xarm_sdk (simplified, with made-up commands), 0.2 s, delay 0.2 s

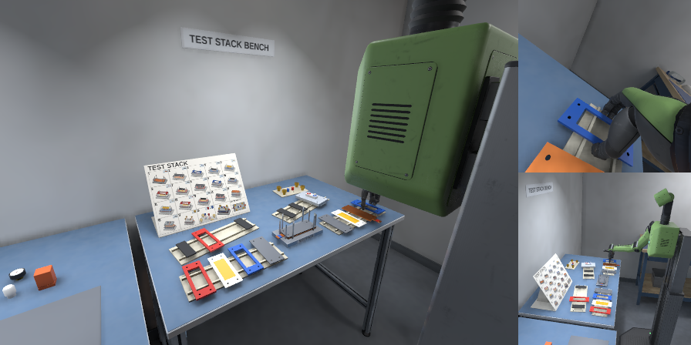R 425 -606 27, 0 -2 -100, -1 -100 2, 53, tips 15 13 124, 24 81 125, 7 81 125, -10 40 61. Base. Camera -132 438 559, 78 -54 -32, -57 -82 1
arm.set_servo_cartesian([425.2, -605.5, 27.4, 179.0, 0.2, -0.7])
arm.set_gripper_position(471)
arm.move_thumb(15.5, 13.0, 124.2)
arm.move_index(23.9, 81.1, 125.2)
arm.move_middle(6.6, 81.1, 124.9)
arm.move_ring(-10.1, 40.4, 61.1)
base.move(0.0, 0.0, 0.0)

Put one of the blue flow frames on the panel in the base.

arm.set_servo_cartesian([434.2, -583.3, 59.6, 177.4, 2.5, 5.7])
arm.set_gripper_position(340)
arm.move_thumb(16.2, 27.7, 122.5)
arm.move_index(23.3, 72.8, 124.6)
arm.move_middle(6.3, 72.9, 123.4)
arm.move_ring(-10.1, 41.4, 57.5)
base.move(-0.2, 0.0, 0.0)
